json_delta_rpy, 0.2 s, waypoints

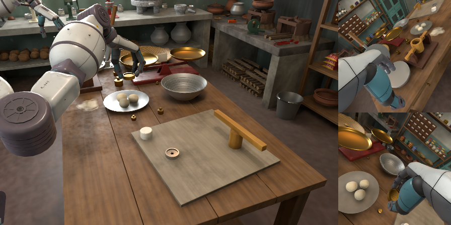R 538 -595 992, -1 -1 -100, 86 -51 0, 40, tips 21 27 153, 30 87 154, 6 89 155. L 825 98 1001, 0 0 -100, -31 95 0, 90, tips 21 -3 153, 30 -113 155, 6 -113 155. Base. Camera -286 -1153 1397, 78 35 -52, 41 -91 0

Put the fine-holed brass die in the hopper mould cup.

{"right": {"position": {"x": 20.4, "y": 52.1, "z": 3.0}, "rotation": {"roll": 0.2, "pitch": -0.5, "yaw": 2.0}, "grip": 0.22, "thumb": {"thumb_x": 1.4, "thumb_y": 12.6, "thumb_z": -2.6}, "index": {"index_x": -0.4, "index_y": -7.8, "index_z": -1.5}, "middle": {"middle_x": -0.5, "middle_y": -5.3, "middle_z": -1.5}}, "left": {"position": {"x": -0.1, "y": 0.1, "z": 0.1}, "rotation": {"roll": -0.1, "pitch": 0.0, "yaw": 0.0}, "grip": 0.76, "index": {"index_x": -0.1, "index_y": 0.2, "index_z": -0.1}, "middle": {"middle_x": 0.1, "middle_y": -0.5, "middle_z": 0.0}}}
